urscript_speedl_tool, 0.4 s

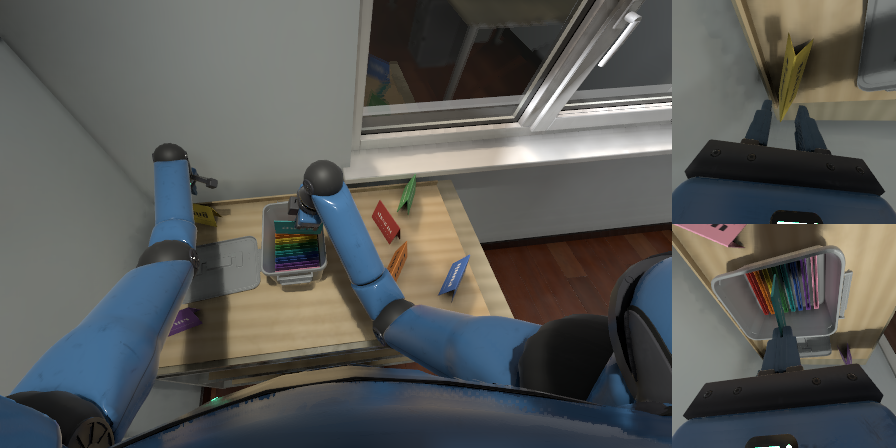R -92 612 398, -31 94 17, 4 19 -98, 1. L -475 712 562, -27 94 19, -26 12 -96, 34. Base. Camera 854, 0 84 54, 100 0 0

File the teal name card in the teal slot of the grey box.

speedl(in_tool([-0.040, -0.011, 0.049, -0.19, 0.11, -0.09]), a=5) # right
rq_move(255) # right
speedl(in_tool([0.000, 0.000, 0.000, 0.00, 0.00, 0.00]), a=5) # left
rq_move(162) # left
set_base([0.000, 0.000, 0.000])
